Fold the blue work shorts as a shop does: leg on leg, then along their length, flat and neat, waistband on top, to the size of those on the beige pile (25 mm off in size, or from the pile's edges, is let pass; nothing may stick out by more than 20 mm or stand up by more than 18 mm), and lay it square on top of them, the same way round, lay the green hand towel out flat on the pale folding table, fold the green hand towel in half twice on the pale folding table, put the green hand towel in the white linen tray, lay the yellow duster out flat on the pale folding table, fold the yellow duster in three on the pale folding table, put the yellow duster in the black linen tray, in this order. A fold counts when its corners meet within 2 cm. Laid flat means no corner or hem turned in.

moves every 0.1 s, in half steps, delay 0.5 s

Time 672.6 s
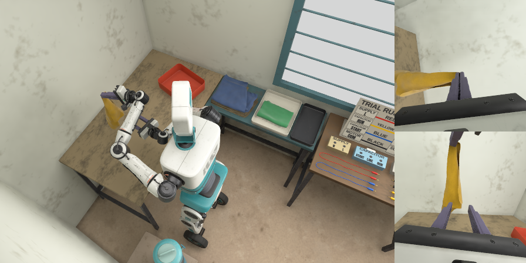C559 R384876505422509562562500579050e472896525 L355827509409526531475403509002e392829421

hold
hold
hold
hold
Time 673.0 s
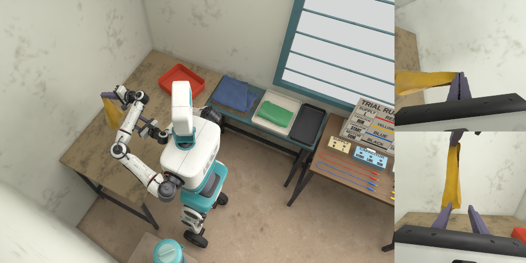C559 R384876505422509562562500579050e472896525 L355827509409526531475403509002e392829421

hold
hold
hold
hold
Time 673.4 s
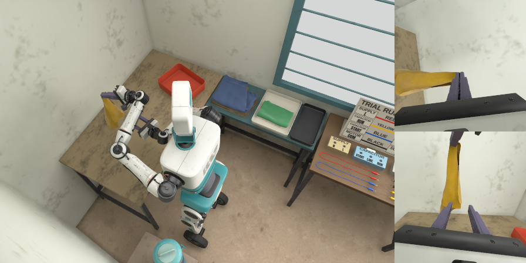C559 R384876505422509562562500579050e472896525 L355827509409526531475403509002e392829421

hold
hold
hold
hold
